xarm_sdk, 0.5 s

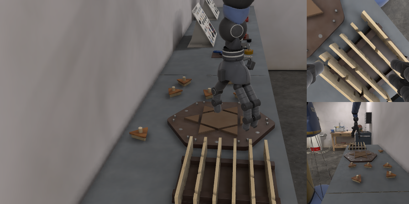R 649 216 192, -2 2 -100, -52 86 3, 122, tips 0 -75 176, 15 70 178, -15 70 178. Camera 831 1173 669, 6 -91 -40, -100 -3 -7
arm.set_servo_cartesian([648.8, 216.3, 191.6, 178.4, -0.4, -148.8])
arm.set_gripper_position(683)
arm.move_thumb(0.0, -74.8, 176.5)
arm.move_index(15.2, 70.1, 177.9)
arm.move_middle(-15.2, 70.1, 177.9)

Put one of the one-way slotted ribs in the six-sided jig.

arm.set_servo_cartesian([611.2, 298.5, 114.9, 176.2, -0.3, -105.3])
arm.set_gripper_position(493)
arm.move_thumb(0.0, -60.6, 176.6)
arm.move_index(15.2, 47.4, 178.0)
arm.move_middle(-15.2, 47.4, 178.0)
